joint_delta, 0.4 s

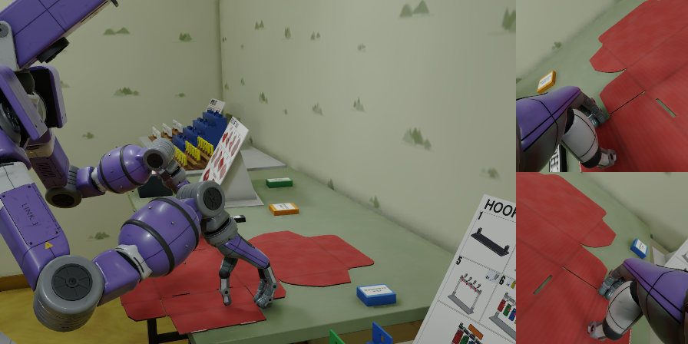R joints 53 35 -31 113 29 -87 32, 499 -171 818, -13 -1 -99, 99 11 -13, 46, tips 15 16 124, 21 77 125, 4 77 125, -12 78 122. L joints 33 42 -8 122 31 -88 32, 445 279 819, -14 -2 -99, -98 -11 15, 46, tips 15 -16 124, 21 -77 125, 4 -78 125, -12 -78 122. Torso joints 406. Base. Camera 327 -1267 1305, 18 96 -21, 98 -19 -3

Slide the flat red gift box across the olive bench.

R494517506530518474510499t500500500i500498501m500500501r500500500 L482513518531516481509499t500500500i500501500m500500500r500500500
